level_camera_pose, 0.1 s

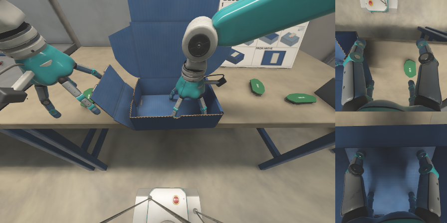R 67 296 267, 0 100 0, -69 0 -73, 126, tips 0 -73 123, 73 0 123, 0 73 123, -73 0 123. L -228 205 226, 9 99 14, -67 17 -72, 126, tips 0 73 123, 73 0 123, 0 -71 123, -72 0 123. Base. Head 0 50. Camera 1108, 0 77 64, 100 0 0
R517574317500600500431500427126t500500500i500500500m500500500r500500500 L443551306509599514433517428126t500500500i500500500m500500500r500500500 B500500500 E500500

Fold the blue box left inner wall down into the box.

R517576317500600500431500427118t500506502i490500503m500493502r500500501 L445548310506599508432510427126i499500500m500498499
